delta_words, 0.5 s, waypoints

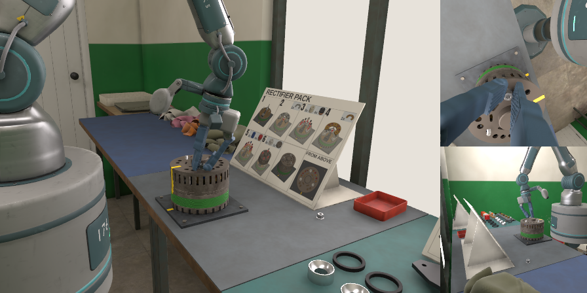R -49 267 783, -26 96 6, -95 -26 19, 12. Camera 399, 0 27 96, 100 0 0

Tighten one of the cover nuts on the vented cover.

R left 2 down 1 away 3 cw 22 close 3
